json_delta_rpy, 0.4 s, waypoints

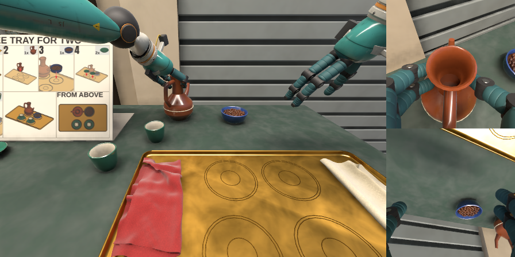R 556 -277 147, 39 17 -91, -42 91 0, 112, tips 0 -66 146, 12 64 147, -12 64 147. L 733 55 124, 66 -39 -64, -51 -86 0, 38, tips 0 27 144, 12 -28 146, -12 -28 146. Base. Head 0 30. Camera 199 0 259, 87 0 -50, 0 -100 0

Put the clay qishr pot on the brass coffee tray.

{"right": {"position": {"x": 0.0, "y": 0.0, "z": 0.1}, "thumb": {"thumb_x": 0.0, "thumb_y": 0.1, "thumb_z": 0.1}, "index": {"index_x": 0.0, "index_y": 0.0, "index_z": -0.1}, "middle": {"middle_x": 0.0, "middle_y": 0.3, "middle_z": -0.1}}, "left": {"position": {"x": 0.0, "y": 0.0, "z": 1.3}, "grip": 0.12, "thumb": {"thumb_x": 0.0, "thumb_y": -26.5, "thumb_z": -9.3}, "index": {"index_x": 0.0, "index_y": 22.7, "index_z": -6.0}, "middle": {"middle_x": 0.0, "middle_y": 21.3, "middle_z": -5.4}}, "base": {"forward": 0.1, "left": -0.1, "turn_left": 0.0}, "head": {"pan": 0.1, "tilt": -0.1}}
